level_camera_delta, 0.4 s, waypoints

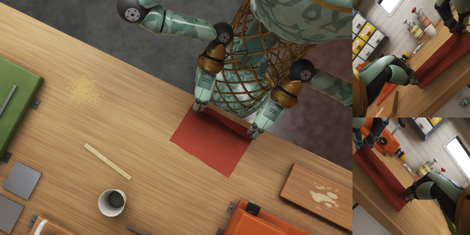R 56 876 130, -14 93 -35, -33 -37 -87, 0, tips 12 36 106, 19 44 106, 5 43 107. L 193 874 64, -20 92 -33, 47 39 79, 0, tips 12 -33 106, 17 -44 106, 5 -42 107. Camera 936, -1 99 11, 100 1 0

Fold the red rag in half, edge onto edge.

R470490440529502488500t502520493i497486494m499491495 L471489440527498484500t502482493i499512495m500509495
